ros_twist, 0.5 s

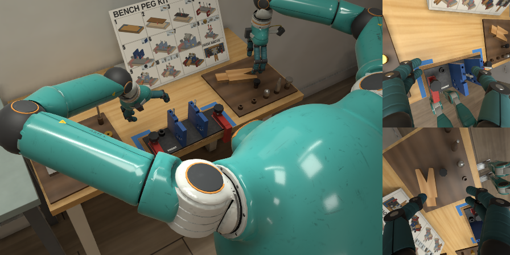R 514 -307 142, 0 0 -100, -93 38 0, 76, tips 0 -47 146, 12 46 147, -12 46 147. L 510 101 130, 26 -45 -85, -26 -88 39, 98, tips 0 59 146, 12 -55 147, -12 -56 147. Base. Camera -203 425 934, 54 -37 -75, -53 -85 3

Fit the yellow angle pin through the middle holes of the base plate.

right_twist: {linear: {x: 0.000, y: 0.000, z: 0.000}, angular: {x: 0.00, y: 0.00, z: 0.00}}
right_gripper: {position: 0.077}
right_thumb: {thumb_x: 0.000, thumb_y: 0.000, thumb_z: 0.000}
right_index: {index_x: 0.000, index_y: 0.000, index_z: 0.000}
right_middle: {middle_x: 0.000, middle_y: 0.000, middle_z: 0.000}
left_twist: {linear: {x: 0.132, y: 0.207, z: -0.073}, angular: {x: -0.40, y: -1.23, z: -0.15}}
left_gripper: {position: 0.063}
left_thumb: {thumb_x: 0.000, thumb_y: -0.023, thumb_z: -0.001}
left_index: {index_x: 0.000, index_y: 0.037, index_z: -0.030}
left_middle: {middle_x: 0.000, middle_y: 0.037, middle_z: -0.029}
cmd_vel: {linear: {x: 0.000, y: 0.000}, angular: {z: 0.000}}
